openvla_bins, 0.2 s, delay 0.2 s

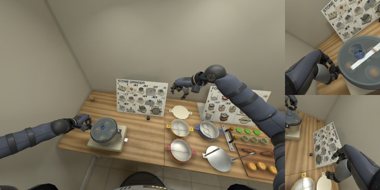R 200 -1 608, 0 66 75, -71 -53 47, 27, tips 14 18 124, 15 75 126, 6 44 74, -10 40 66, -22 39 60. L -352 200 697, 1 66 75, -11 74 -66, 11, tips 16 -28 125, 16 -64 125, 7 -44 70, -10 -42 62, -22 -40 56. Base. Head 0 49. Camera 833, 0 -66 -75

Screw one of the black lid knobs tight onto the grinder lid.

128 128 128 128 128 128 72 128 128 128 128 128 128 128 128 128 128 128 128 128 128 128 128 128 128 128 128 128 0 126 126 129 129 128 128 128 128 128 128 128 128 128 128 128 128 128 128 128 128
